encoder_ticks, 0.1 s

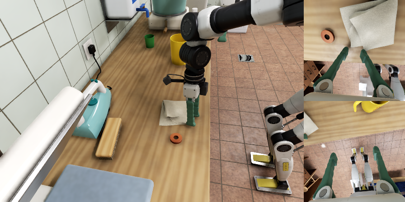R joints 153 -3 -115 94 -61 33 -172, 512 17 220, 0 0 -100, 0 -100 0, 124. L joints 130 32 -126 86 -68 10 -49, 597 360 28, -6 11 -99, -20 -97 -10, 42. Torso joints 439. Camera 600 881 567, 21 -72 -66, -97 -22 -7
3789,2011,740,3114,1357,2418,88,124,3531,2414,614,3031,1271,2166,1492,42,439

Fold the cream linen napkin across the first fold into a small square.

3789,2011,740,3114,1357,2418,88,124,3530,2415,615,3030,1277,2170,1478,39,439
